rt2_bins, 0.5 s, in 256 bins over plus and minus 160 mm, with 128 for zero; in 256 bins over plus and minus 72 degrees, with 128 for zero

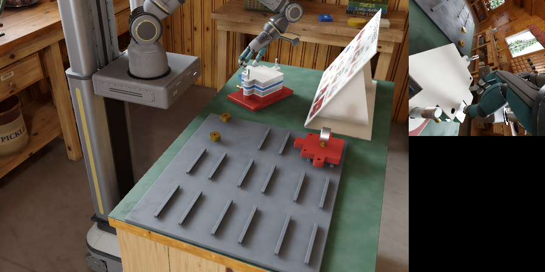R 373 140 103, -35 9 -93, -49 -87 10, 38, tips 12 14 105, 18 65 106, 4 65 106. Base. Camera 728 -1112 657, -32 77 -55, 92 38 -1

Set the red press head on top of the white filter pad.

0 127 126 161 128 128 131 134 128 128 128 128 128 128 128 128 128 128 128 128
